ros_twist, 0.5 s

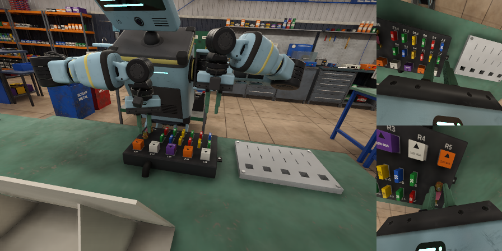R 397 62 80, 0 0 -100, 47 -88 0, 19. L 359 291 171, 0 0 -100, 0 100 0, 21. Base. Camera 905 290 371, -89 -12 -44, -16 98 6

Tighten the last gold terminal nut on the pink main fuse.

right_twist: {linear: {x: -0.002, y: 0.001, z: -0.002}, angular: {x: 0.00, y: 0.00, z: 2.02}}
right_gripper: {position: 0.019}
left_twist: {linear: {x: 0.000, y: 0.000, z: 0.000}, angular: {x: 0.00, y: 0.00, z: 0.00}}
left_gripper: {position: 0.020}
cmd_vel: {linear: {x: 0.000, y: 0.000}, angular: {z: 0.000}}
